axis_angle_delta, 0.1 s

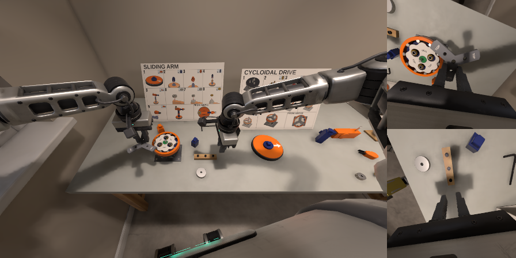R 370 -199 92, 0 0 -100, 99 -16 0, 22. L 455 97 133, 0 0 -100, 16 99 0, 22. Base. Head -14 49. Camera 116 -19 532, 64 -16 -75, -25 -97 0

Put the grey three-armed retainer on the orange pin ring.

right position: 0.0 0.0 0.0
left position: 0.8 -5.3 0.8; rotation: 0.00 0.00 -1.00 4.0; gripper: 0.0
